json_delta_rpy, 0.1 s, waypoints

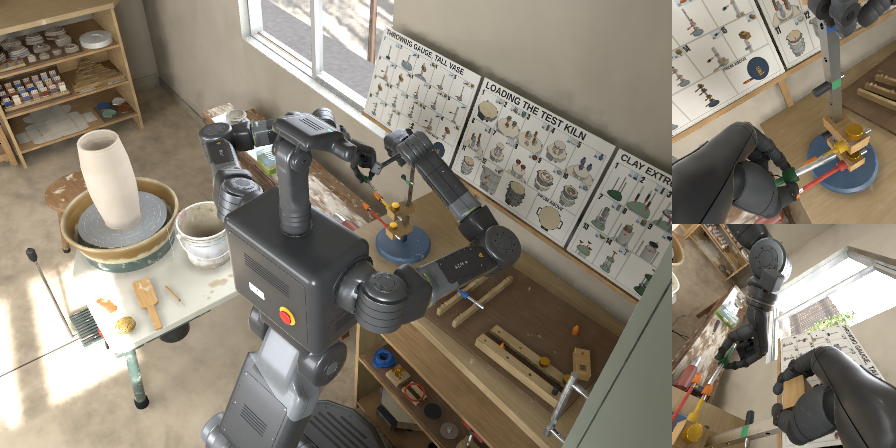R 474 114 353, 43 14 -89, 31 90 29, 11, tips 15 36 121, 23 60 124, 6 63 124, -10 44 57, -22 41 51. L 483 237 219, -9 -27 -96, -94 34 0, 5, tips 16 -33 124, 16 -60 125, 7 -45 63, -10 -43 56, -22 -42 50. Base. Camera -604 -685 1315, 53 51 -67, 69 -72 0

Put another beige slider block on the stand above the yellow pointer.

{"right": {"position": {"x": 4.4, "y": -1.0, "z": -5.3}, "rotation": {"roll": -0.6, "pitch": 0.1, "yaw": -0.3}, "grip": 0.00, "thumb": {"thumb_x": -1.0, "thumb_y": 13.0, "thumb_z": -4.3}, "index": {"index_x": -0.9, "index_y": -5.0, "index_z": -1.5}, "middle": {"middle_x": -0.5, "middle_y": -5.5, "middle_z": -2.4}, "ring": {"ring_x": -0.4, "ring_y": -1.2, "ring_z": -0.6}, "little": {"little_x": 0.6, "little_y": -0.8, "little_z": 0.8}}, "left": {"position": {"x": 1.1, "y": 0.6, "z": -0.6}, "rotation": {"roll": 0.4, "pitch": -0.3, "yaw": 0.2}, "grip": 0.00, "thumb": {"thumb_x": 1.0, "thumb_y": -13.1, "thumb_z": -4.0}, "index": {"index_x": 1.4, "index_y": 12.4, "index_z": -3.9}, "middle": {"middle_x": 0.0, "middle_y": 0.0, "middle_z": -0.1}, "ring": {"ring_x": -0.1, "ring_y": -0.3, "ring_z": -0.1}, "little": {"little_x": 0.4, "little_y": 0.0, "little_z": -0.1}}, "base": {"forward": 0.1, "left": 0.1, "turn_left": 0.0}}
